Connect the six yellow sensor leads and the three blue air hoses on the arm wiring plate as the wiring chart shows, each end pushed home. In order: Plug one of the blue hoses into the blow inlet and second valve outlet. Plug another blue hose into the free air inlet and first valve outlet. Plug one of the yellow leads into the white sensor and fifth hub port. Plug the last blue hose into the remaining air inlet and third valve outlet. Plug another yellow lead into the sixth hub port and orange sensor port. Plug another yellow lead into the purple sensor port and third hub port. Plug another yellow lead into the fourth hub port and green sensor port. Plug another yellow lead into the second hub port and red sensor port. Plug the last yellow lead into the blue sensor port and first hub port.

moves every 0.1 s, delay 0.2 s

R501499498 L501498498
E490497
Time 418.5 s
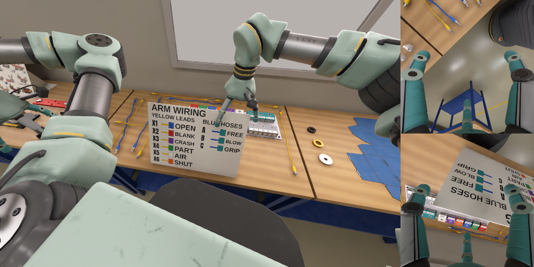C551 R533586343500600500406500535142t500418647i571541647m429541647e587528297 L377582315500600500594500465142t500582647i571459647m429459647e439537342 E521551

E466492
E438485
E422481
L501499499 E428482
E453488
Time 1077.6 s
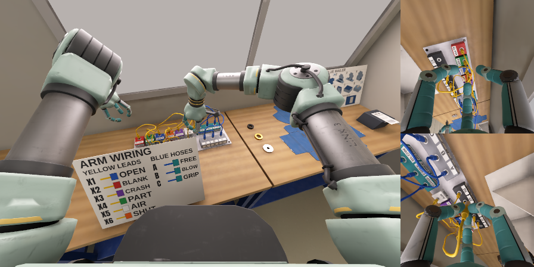C546 R494609362491599508433500426007t500487644i508505643m490506643e557538323 L406603380511597520444489582038t500527646i523487647m476487647e444524318 E500546

B493529548
B495523537
B498512520
L512495500 B499510515
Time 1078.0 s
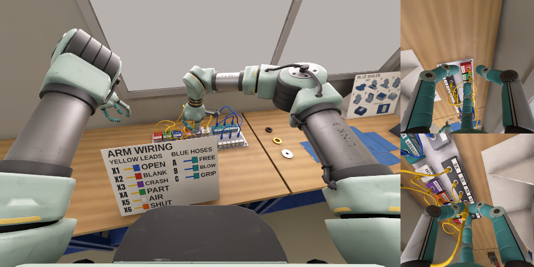C546 R495609362492599508433500425007t500487644i508505643m490506643e560538323 L406604380511597520444489582038t500527646i523487647m476487647e446524319 E500546

B499516526
R505500499 B498526542
B497530549
B498528544
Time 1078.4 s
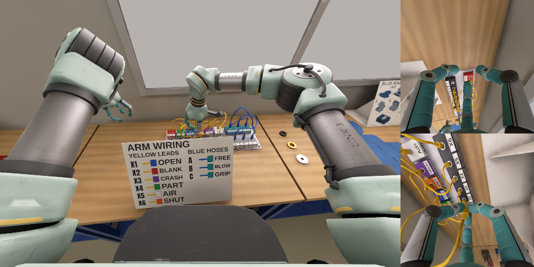C546 R495609363490599508433499426007t500487644i508505643m490506643e554538324 L406601381510597520444488582038t500527646i523487647m476487647e440524318 E500546

B499518528
hold
hold
hold
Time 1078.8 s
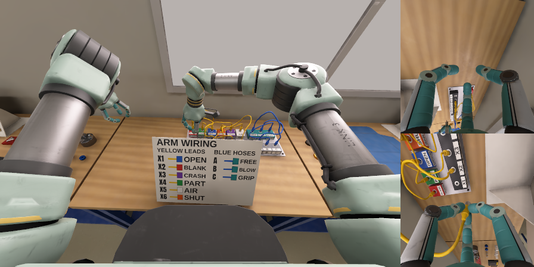C546 R497609362493599508433501426007t500487644i508505643m490506643e568538323 L408605380513597520443490582038t500527646i523487647m476487647e454523319 E500546

hold
hold
hold
hold
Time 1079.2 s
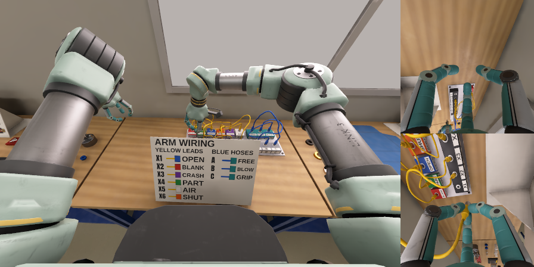C546 R494609363490599508433499426007t500487644i508505643m490506643e557538323 L405602380510597520444488582038t500527646i523487647m476487647e443524320 E500546

hold
hold
hold
hold
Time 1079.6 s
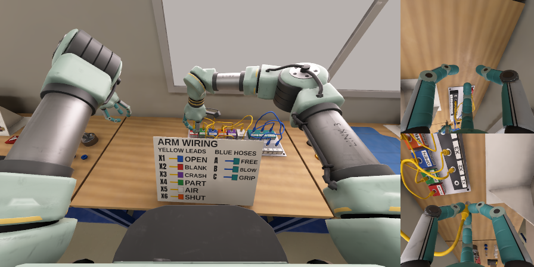C546 R495609362492599508433500426007t500487644i508505643m490506643e563538323 L406603380512597520444489582038t500527646i523487647m476487647e449524320 E500546

hold
hold
R499503499 L499499498
R500509499
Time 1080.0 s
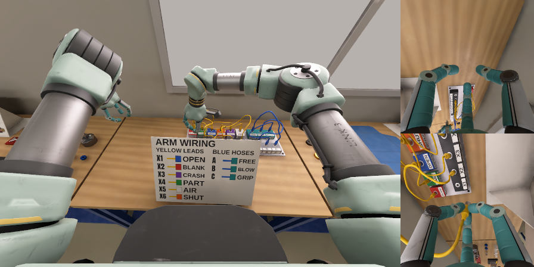C546 R495609362491599508433500426007t500487644i508505643m490506643e560538323 L406603380511597520444489582038t500527646i523487647m476487647e446524320 E500546

R501520499
R501529499
R500539499
R499545501501500500500
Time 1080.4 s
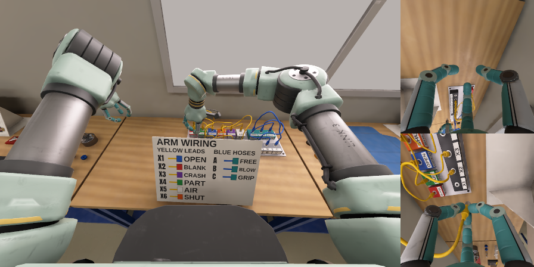C546 R495614363491599508433500426007t500487644i508505643m490506643e561542324 L406603380511597521444489582038t500527646i523487647m476487647e447524320 E500546

R498546505502500500500
R499542510504500500500
R500536516506500499500
R502529520507500499500
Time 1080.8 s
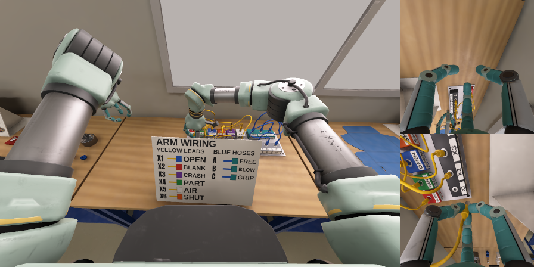C546 R494628364491599509433501426007t500487644i508505643m490506643e558551324 L406603380511597520444489582038t500527646i523487647m476487647e447524320 E500546

R502523522507500499500
R502518521507500500500
R502514517506500500500
R501509512505500500500
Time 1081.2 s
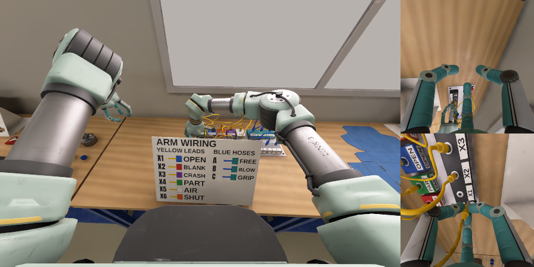C546 R494636370493599515433506426007t500487644i508505643m490506643e555557324 L406603380511597520444489582038t500527646i523487647m476487647e447524320 E500546

R501505506
R501501503
hold
hold
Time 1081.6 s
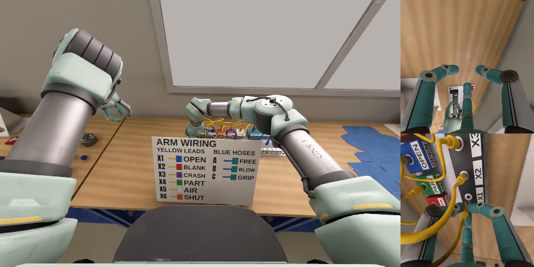C546 R494639375493598520433510426007t500487644i508505643m490506643e554559324 L406603380511597520444489582038t500527646i523487647m476487647e447524319 E500546

hold
R502500498
R503503498
R504505498499500499500
R504507498
